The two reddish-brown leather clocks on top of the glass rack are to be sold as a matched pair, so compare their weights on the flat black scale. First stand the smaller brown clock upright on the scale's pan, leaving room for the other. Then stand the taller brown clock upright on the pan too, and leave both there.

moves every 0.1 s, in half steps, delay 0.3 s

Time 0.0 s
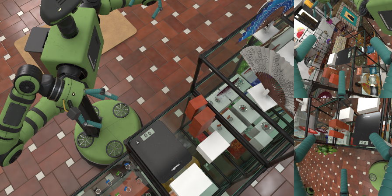C565 R467679326580559490470525408102e386696301 L493683429453515413418530549102e498737503

hold
L501504489501498502500
L503508469505492503500
L506520435511484507500
L512528402516476510500
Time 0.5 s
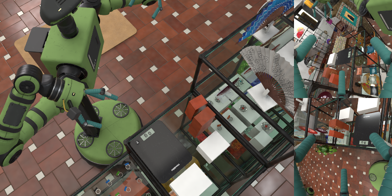C565 R467679326580559490470525408102e386696301 L493684429453515413418530549102e498737503

L519538380519468513500
L527544370521464516500
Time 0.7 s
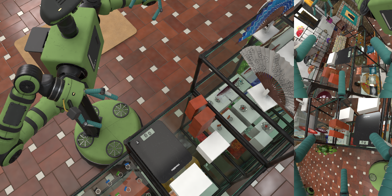C565 R467678327580559490470525408102e386696301 L493685425456516412416527547102e499736503

L534548372520462517500
L541550380521460519500
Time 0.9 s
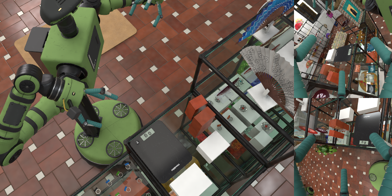C565 R467678327580559490470525408102e385696301 L495688415463520409411521541102e500735501

L544552388518460519500
L548552395519458520500
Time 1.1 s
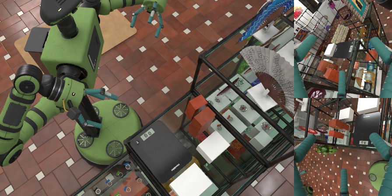C565 R467679326580559490470525408102e385696301 L497692403472525407406514532102e502733498

L550554401517458520500
L551554408515458521500
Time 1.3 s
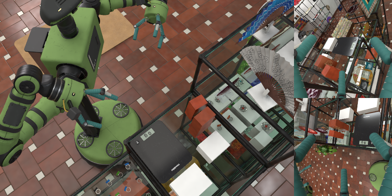C565 R467679326580559490470525408102e385696301 L501696393481529406403507522102e503730494

L550556416514458523500
L551558424514458523500
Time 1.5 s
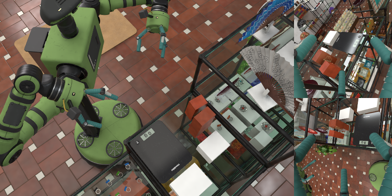C565 R467679326580559490470525408102e385696301 L505701384490533406401500510102e505728490

L553558435514456523500
L553558442512456524500
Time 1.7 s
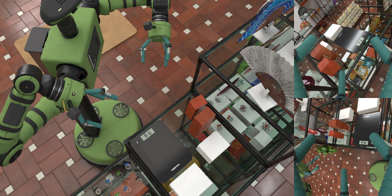C565 R467679326580559490470525408102e385696301 L510706377499537407400494498102e506726486

L554556450511456522500
L553558458509458524500
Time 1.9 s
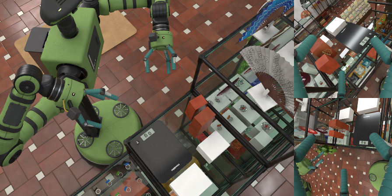C565 R467679326580559490470525408102e385696301 L514711371508541409402487485102e507725482

L556558467509456524500
L556558477506456523500
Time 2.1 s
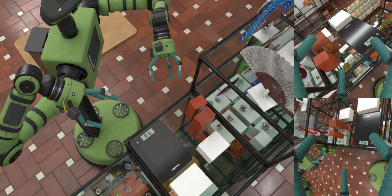C565 R467679326580559490470525408102e385696301 L519716366517545412406481473102e508724477

L557556484506456523500
L558556491505458522500
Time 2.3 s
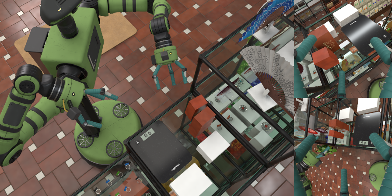C565 R467679326580559490470525408102e385696301 L523721363524549416411476461102e508724473

L560554500505458522500
L562554508505458522500
